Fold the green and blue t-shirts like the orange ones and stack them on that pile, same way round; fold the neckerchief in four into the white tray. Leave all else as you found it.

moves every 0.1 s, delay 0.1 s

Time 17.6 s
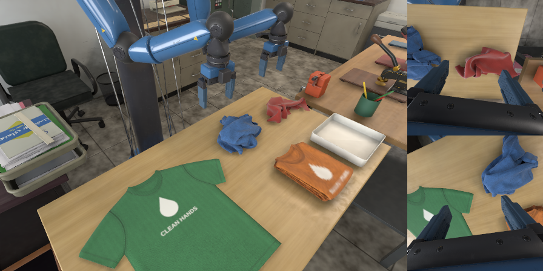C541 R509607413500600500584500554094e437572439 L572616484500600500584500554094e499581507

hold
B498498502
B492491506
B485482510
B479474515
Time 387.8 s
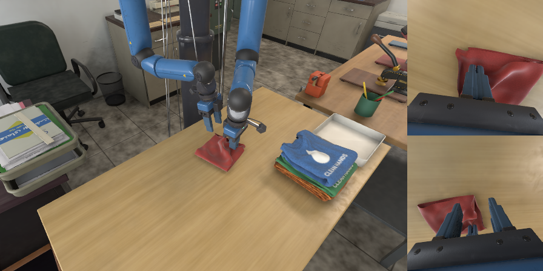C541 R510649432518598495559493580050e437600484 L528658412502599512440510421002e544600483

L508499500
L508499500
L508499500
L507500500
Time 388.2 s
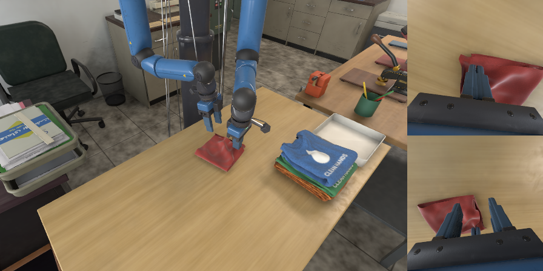C541 R510649432518598495559493580050e437600484 L532658412502599512440510421002e545600484

L505500500
hold
hold
hold
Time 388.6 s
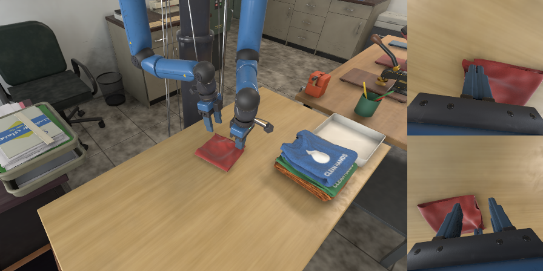C541 R510649432518598495559493580050e437600484 L534658412502599512440510421002e545600484

R500500500 L502501499
R501501500 L503503499499500501511
R502501499500500501500 L504502502
R502502498499500502504 L505501506499500501525
R503503497499500503500 L505499506498500501500
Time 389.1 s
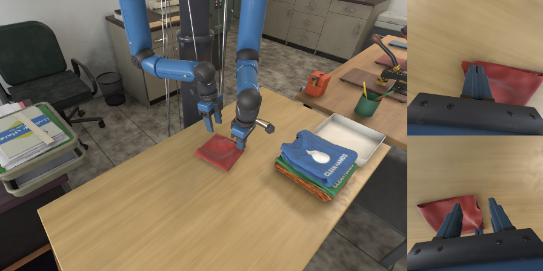C541 R511649432518598495559494580050e438600484 L535658412501599511440509421002e545600485

R504504497499501504507 L504496506498500501537
R503505496499501505500 L501491503496500502500
R503506496499500506500 L499488500494499503520
R504506495498500505500 L498492498494499502500
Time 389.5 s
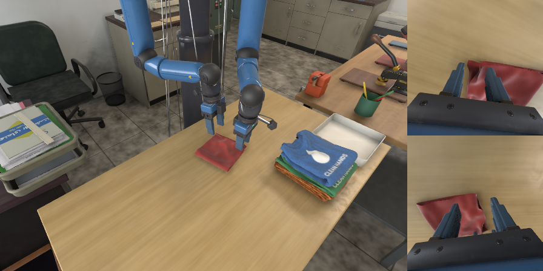C541 R512651430511599493560498580057e441600482 L537656414498600507440504420042e545600490

R503506496499501505500 L497498497495500502506
R502505497499501504500 L496501496496500501500
R502503498499500503500 L497502496497500501500
L498502498
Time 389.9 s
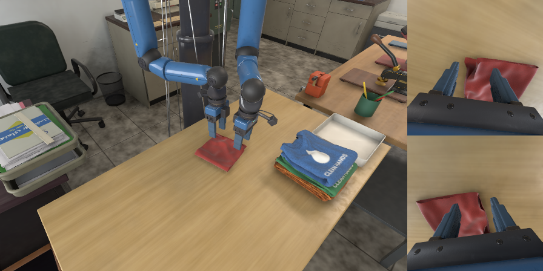C541 R513654428504600491561504579057e445599479 L536655413496600499441496420060e546599493

hold
R500500500
hold
R500501500 L500500500500500500505
R500506500500500499500 L500505500
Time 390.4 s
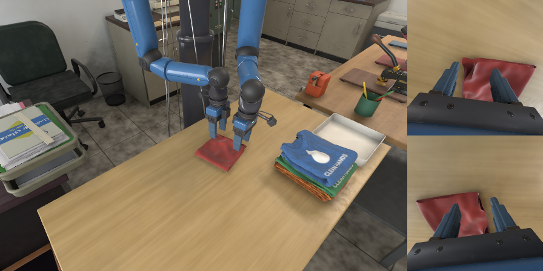C541 R514655428502600491560506580057e446599479 L535655412495600498440495420060e546599493

R499511500499500498500 L500509501500500501500
R499512499 L500511501
R500511500 L500511501501500501500
R500509500 L500508500
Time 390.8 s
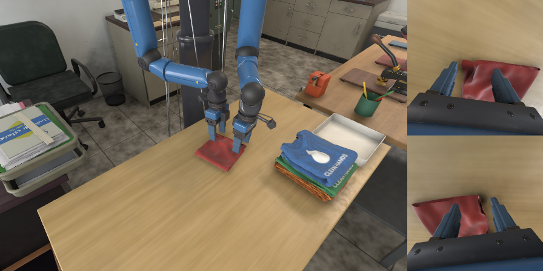C541 R513659428504599490560505580057e445599479 L535659413494600498440495420065e546599493

R500507500 L500506500500500500500
R500504500 L500503500
hold
hold
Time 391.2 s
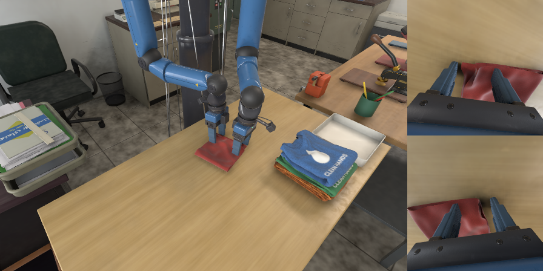C541 R513661428504599490560505580056e445599479 L535661413494600498440495420065e546599493

R500503500500500501496 L500502500500500500492
hold
hold
R500503500499500500506 L500502500500500501500
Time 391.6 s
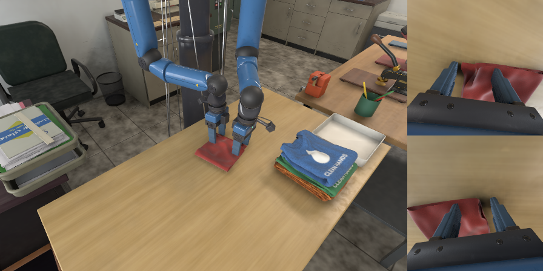C541 R513661428504600491560505580056e446599479 L535661413494600498440495420065e546599493

hold
hold
R499503499499500501493 L500502499500500500490
R498502498 L499502498500500501490
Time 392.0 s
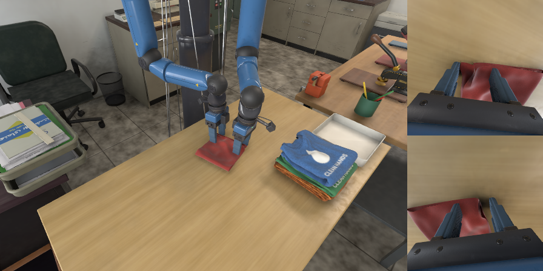C541 R514661428505599491560504580052e446599479 L535661413494600499440495420057e546599493

R497502495499500501494 L498501497500500501494
R496502495 L497501496
R496502495499500501490 L497502496500500500490
R496502495498500501490 L497502496
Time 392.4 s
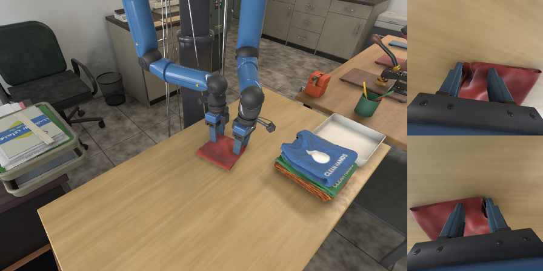C541 R513661428504600491560504580034e446599479 L535661412494600498441495420048e546600492

R497502495499500500495 L496501495499500501490
R497502495499500501500 L497501497500500501490
R496502495498500501490 L497502497500500500490
R496502495 L498502497500500500493
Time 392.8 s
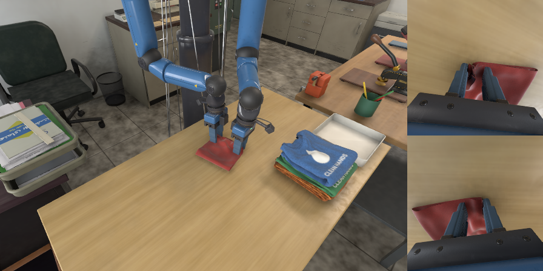C541 R512661426504599491560505580031e445599479 L533661410493600497441494420027e545600491

R497502496 L498501497
R497502496499501501500 L498502497
R497502496 L497502496500500501500
R498502497499500501500
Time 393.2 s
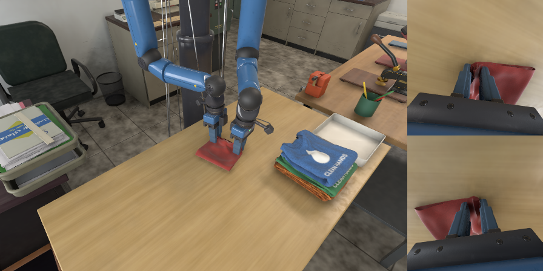C541 R511661425504599489561506579022e445599479 L532661409493600497441493420020e545600490

L500502499500500500500
L500502499500500500505
hold
hold
hold
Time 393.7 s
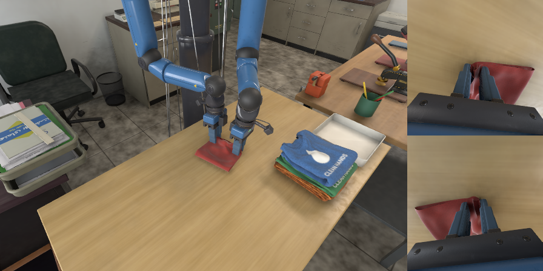C541 R511661425503599489561507579022e445599479 L532661408492600496441492420020e545600490

L500502500500500500505
L500502500500500500496
hold
hold
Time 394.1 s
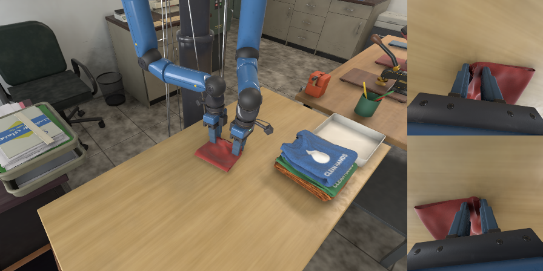C541 R511661425503599489561507579022e445599479 L532661408492600496441492420025e545600490

R498502498499500500490 L500502500501500500492
R498502498499500500490
R499503498500500501490
hold
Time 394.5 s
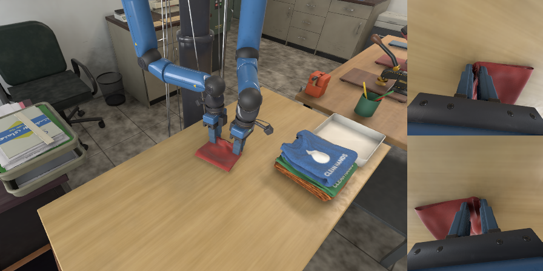C541 R511661425504599489561507579022e445599479 L532661408492600496441492420014e545600490

hold
R499502500
R499502500499500500495 L500502500500500500495
R498502499 L499502499
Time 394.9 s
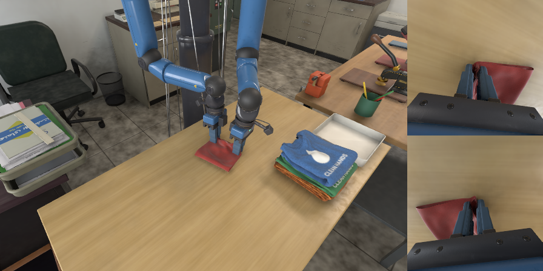C541 R511661424503599489561507579013e445599478 L532661408492600496441492420014e545600490

R497503498 L499502498500500500493
R497503498500500501500 L499502497
R497503498 L499502498500500501500
R497503498500500501500 L499502498
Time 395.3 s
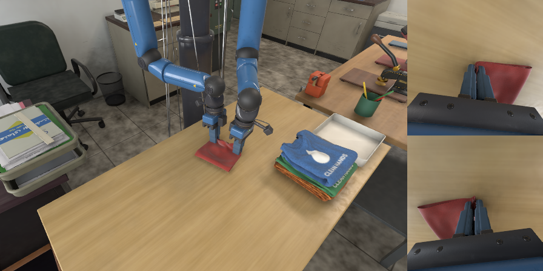C541 R510661424503599487561509579008e445599479 L531661408492600496441492420006e545600489

R498503498
hold
hold
hold
R498500500500500501500 L500499499499500500500
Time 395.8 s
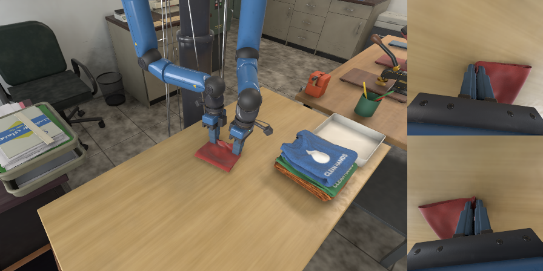C541 R510661423502599487561509579008e445599479 L531661407491600496441491420006e545600489

R498495499499500501500 L499495499499500501500
R498489498499500501500 L499489498499500502500
R498483498499500501495 L498483497499500502500
R497479496498500502500 L496479496499500502500
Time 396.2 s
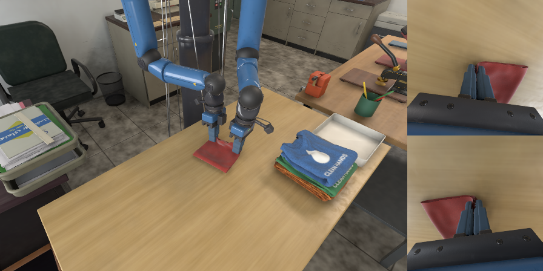C541 R509657422501599486560511579006e445599479 L531658406489599494441489420006e545600489

R496477495498500502500 L494477494499500503500
R494474492498500502500 L492474491499500503500
R492472489498500503500 L491472489498500502500
R493471488497500504500 L493471489497499503500
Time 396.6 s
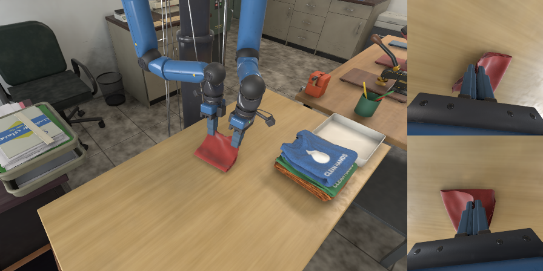C541 R507646419498598483560515579003e445599478 L528647403486599492442485420006e545600487

R495470488496499504500 L497470490496498504500
R498469486494498505500 L501469489494496505500
R502469483493496505500 L504470487493495505500
R506470482492496505500 L507471485492495505500
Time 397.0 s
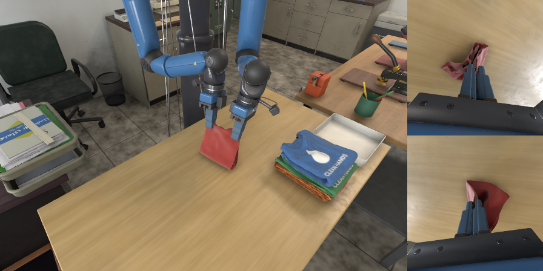C541 R505633413492597475557525579003e449599476 L527633398480597484446475419006e545600484

R507472481492497505500 L509473485493495505500
R506477484494497505500 L508479487495496504500
R505484489496498503500 L506485490496497503500
R503492494498499501500 L503491495
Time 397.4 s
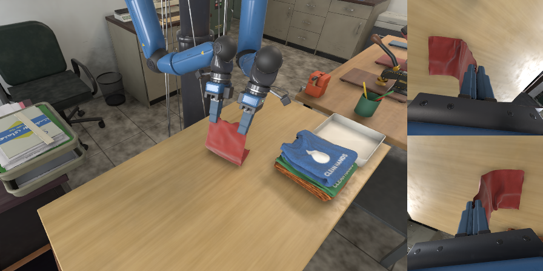C541 R508622406487593466551536578003e456597471 L530622392475593473454464419006e545600482

R501497498499499501500
hold
hold
hold
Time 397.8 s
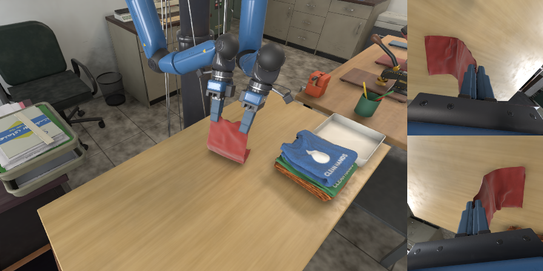C541 R508620405486592464550538578003e457596470 L531621391474593472455463419006e545599481

hold
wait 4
R499494499498500501500 L501494499498499501500
R499487496496499502500 L501487498496498502500
R500481495495498502500 L500481497494497502500
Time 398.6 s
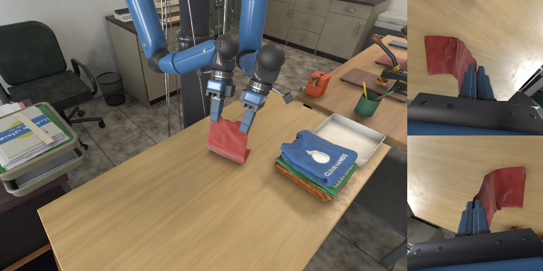C541 R508619405486592463549539578003e457596470 L531620391474592471456462419006e545599481

R499477494494497503500 L500476496493497503500
R498475493493497504500 L500475496493497504500
R499475493493498504500 L500475495494496504500
R500475493493498504500 L500476495494496503500
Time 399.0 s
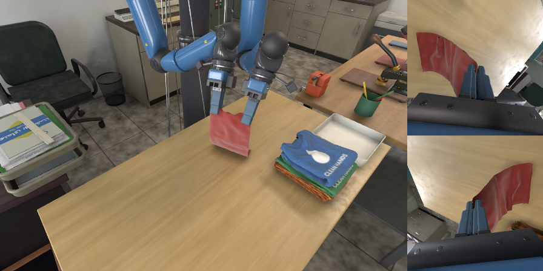C541 R508610402484588455544547576003e460596469 L531610390472587461461452421006e545600482

R499475493493498504500 L500475496493497503500
R499476493493498503500 L501475496493497504500
R499475494493497503500 L501476496493496504500
R499476494493497504500 L500477496493496503500
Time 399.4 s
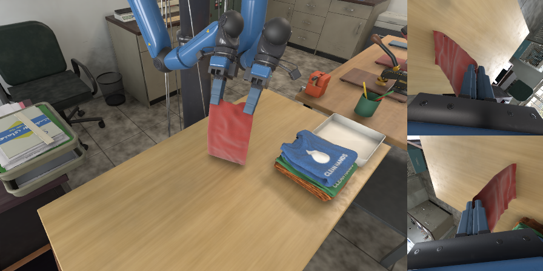C541 R508599399481582445539557572003e463594468 L531599388470581451468442425006e545599480

R499479495494498503500 L500479497494497503500
R500483496495499502500 L500483498496498502500
R500488496496499502500 L500488498497498501500
R500494498 L500494498498499501500
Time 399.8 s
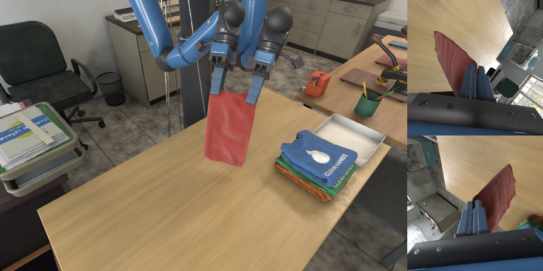C541 R507589397479575438534565568003e465593467 L531590386469575442475435429006e546599479

hold
L500499500
hold
hold
hold
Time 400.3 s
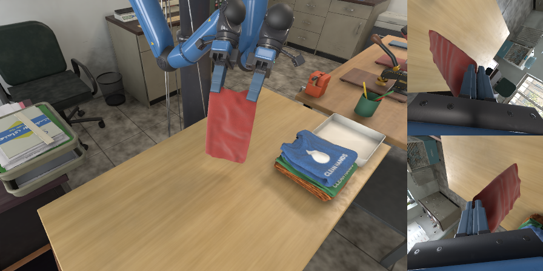C541 R507588396479574436533567567003e466593467 L531589386469574441476433429006e546599479

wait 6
B500500505
B500500514
R500499500 B500500524
B500500533
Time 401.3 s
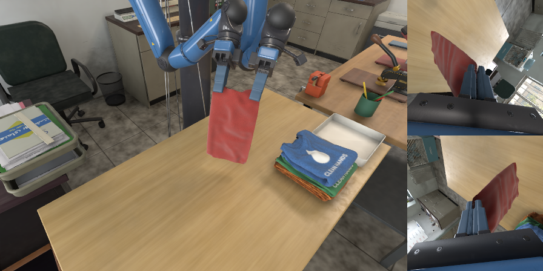C541 R510588396481574436531567568003e467593466 L535589387470574440478433429006e546599480

B500500541
B500501549
B500501556
B500500562
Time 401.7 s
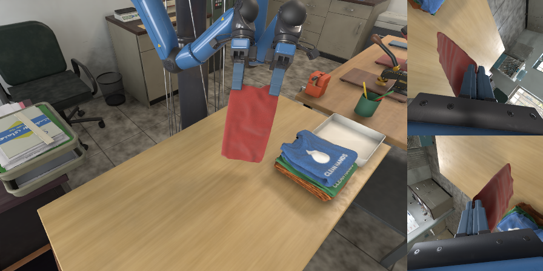C541 R525588400490574434522567571003e472593464 L551589394479574436488433426006e549599487

B500500568
B500501573
B500501576
B500500578
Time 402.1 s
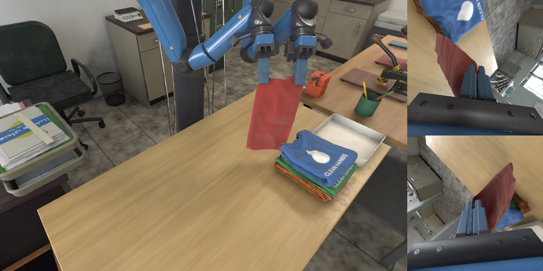C541 R547588410504574433506567574003e481593461 L573589410493574433504433425006e552599500

B500500579
B501500579
B501500578
B500501576
